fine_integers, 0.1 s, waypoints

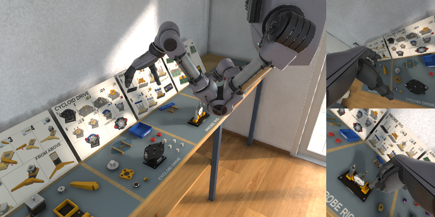R 247 -370 145, 4 3 -100, 95 -31 3, 10, tips 15 33 125, 22 61 126, 5 56 124, -12 42 58, -27 39 52. L 510 96 453, 0 1 -100, -100 0 0, 96, tips 15 12 123, 26 -105 124, 5 -106 125, -16 -106 122, -40 -102 103. Base. Camera 321 1029 911, 11 -85 -52, -99 -10 -3
24726,-37021,14497,25352,18485,829,1014,1499,3325,12459,2164,6063,12565,500,5615,12439,-1169,4237,5751,-2750,3911,5233,50954,9616,45302,-22223,22151,54,9600,1502,1197,12309,2592,-10541,12444,500,-10618,12530,-1611,-10632,12169,-3972,-10202,10319,0,0,0

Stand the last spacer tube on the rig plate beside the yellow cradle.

24737,-37047,9472,25355,18475,836,0,1593,4128,12258,2068,5407,12395,500,5429,12417,-1166,4313,5612,-2741,3979,5148,50954,9606,45304,-22225,22155,50,9600,1500,1194,12310,2592,-10540,12445,500,-10616,12531,-1611,-10632,12169,-3972,-10201,10319,13,16,1
